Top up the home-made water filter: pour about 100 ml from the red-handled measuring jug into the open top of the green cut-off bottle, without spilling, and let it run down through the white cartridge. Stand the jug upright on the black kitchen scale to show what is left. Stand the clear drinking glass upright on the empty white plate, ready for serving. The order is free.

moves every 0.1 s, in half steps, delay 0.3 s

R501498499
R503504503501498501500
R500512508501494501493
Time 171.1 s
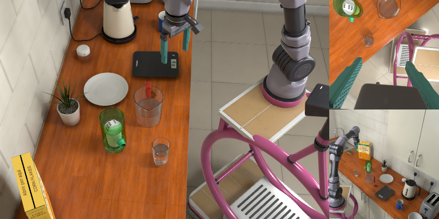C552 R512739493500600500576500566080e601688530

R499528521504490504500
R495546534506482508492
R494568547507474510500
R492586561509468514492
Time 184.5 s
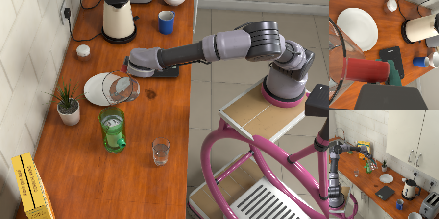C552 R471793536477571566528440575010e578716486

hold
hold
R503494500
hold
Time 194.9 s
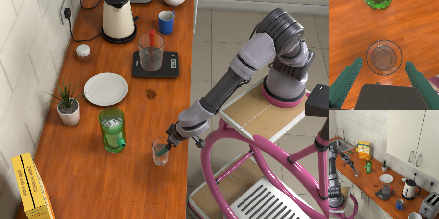C552 R504835468463591521548500587080e590708488

R489528506
R494518503
R499506501
hold
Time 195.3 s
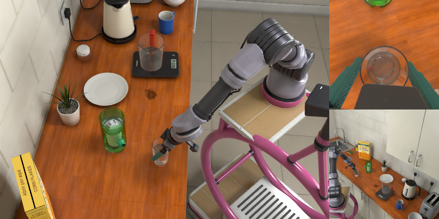C552 R500845470463591521548500587080e584714484

hold
hold
R503498500500500500460
R503498500500500500460
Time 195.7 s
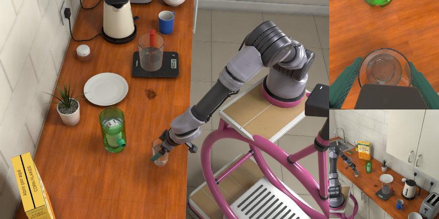C552 R499846470463591521548500588080e582716483

R501498501500500500460
hold
R503498500500500500460
R503498500500500500490
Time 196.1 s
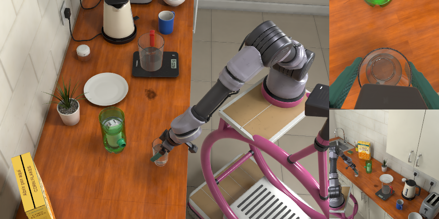C552 R500846470463591521548500588080e582716483

R503494500500500500490
R501486499500500500490
R500470500
R499450504
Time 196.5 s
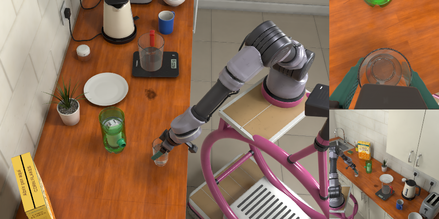C552 R500846470463591521548500588066e582716483

R498436514
R491438530
R483450550
R472470573
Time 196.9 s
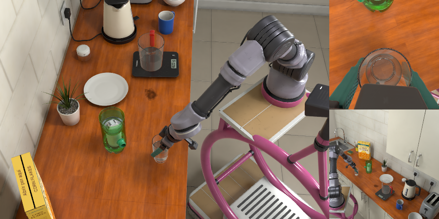C552 R499839471463591521548500588066e584713485

R467484590
R463492603
R461494609
R455494609
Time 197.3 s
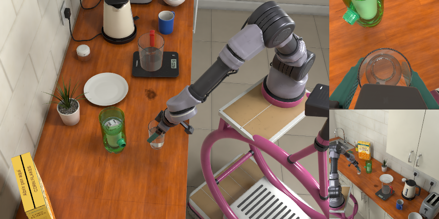C552 R494831483463591521548500588066e584707494

R452494606
R449494603
R445494602
R439494596
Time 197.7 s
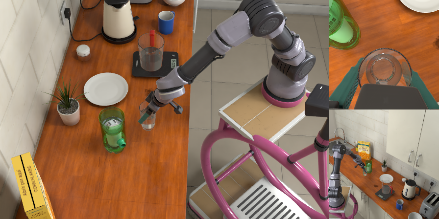C552 R485831506463591521548500588066e578705505

R433494594
R429494590
R425492586
R422494583
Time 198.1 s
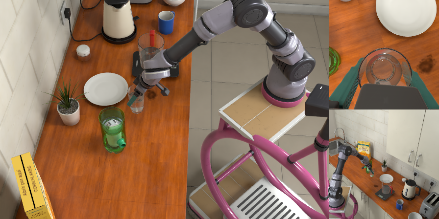C552 R472831527463591521548500588066e569707517

R419494580
R420494579
R426494573
R437498561
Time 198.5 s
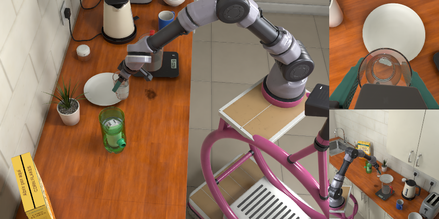C552 R456830545464591521548499587066e558713530

R453508544
R471524528
R485540516
R494550506
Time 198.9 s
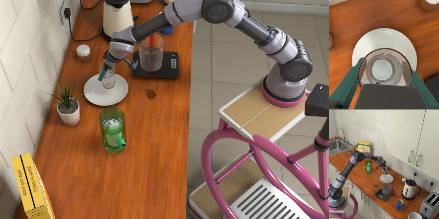C552 R441831559463591521548500588066e548722541

R500548500
R504536498
R504518498
R504506498
